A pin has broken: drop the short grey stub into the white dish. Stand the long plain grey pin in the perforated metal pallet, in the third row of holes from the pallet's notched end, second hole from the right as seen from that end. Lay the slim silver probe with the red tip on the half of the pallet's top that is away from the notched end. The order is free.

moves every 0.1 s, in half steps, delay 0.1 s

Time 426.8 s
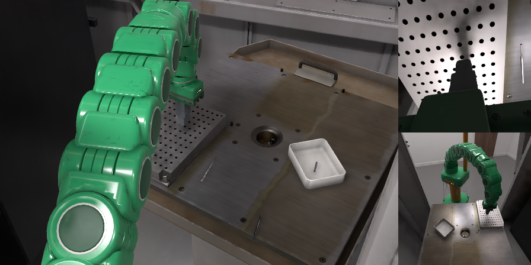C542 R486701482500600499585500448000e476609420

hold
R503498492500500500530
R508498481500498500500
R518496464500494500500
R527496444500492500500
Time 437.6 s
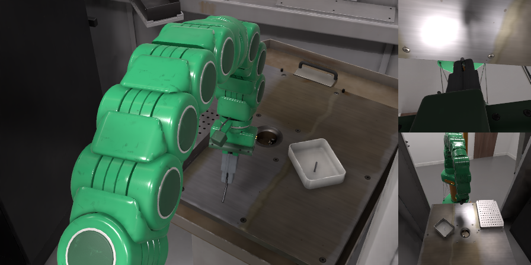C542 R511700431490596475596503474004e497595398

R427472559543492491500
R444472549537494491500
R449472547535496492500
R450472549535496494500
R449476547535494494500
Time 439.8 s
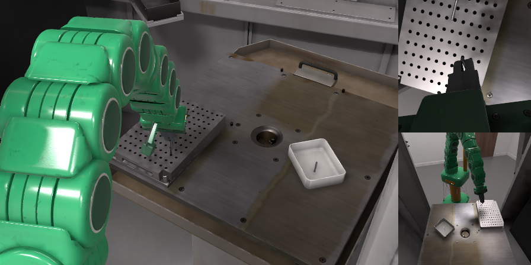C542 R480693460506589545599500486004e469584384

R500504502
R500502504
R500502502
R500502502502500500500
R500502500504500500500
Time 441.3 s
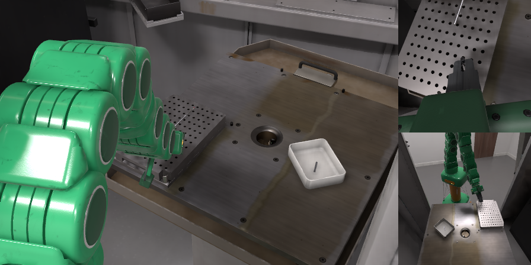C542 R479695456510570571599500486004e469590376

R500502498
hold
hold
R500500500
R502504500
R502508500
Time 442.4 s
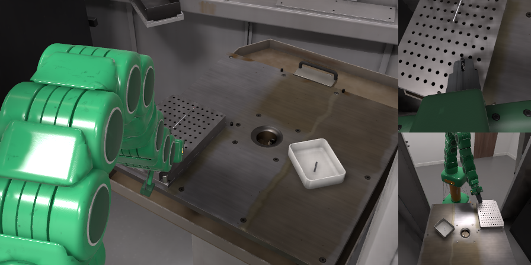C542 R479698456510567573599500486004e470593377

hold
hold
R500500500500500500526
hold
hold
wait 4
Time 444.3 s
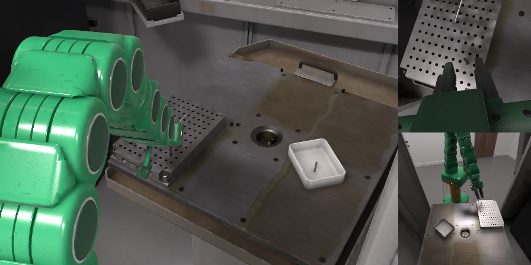C542 R479686452509578562599500486030e468582371

R497456472466500504500
R497460478470500504500
R498472482478500503500
R501482490486500502500
R501494494
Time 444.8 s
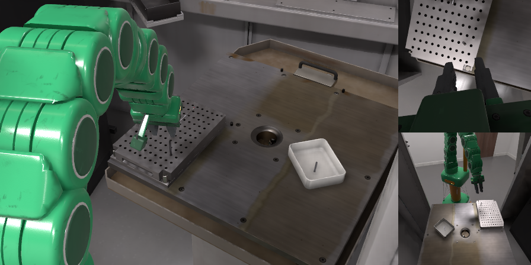C542 R478676446506590542599500485030e466571368

hold
R500500498
hold
hold
hold
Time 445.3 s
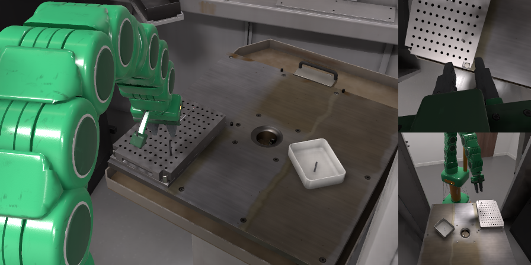C542 R478675446506591540599500485030e466570368

hold
hold
hold
hold
hold
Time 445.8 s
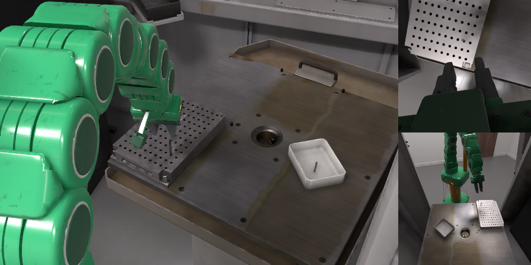C542 R478675446506591540599500485030e466570368

done
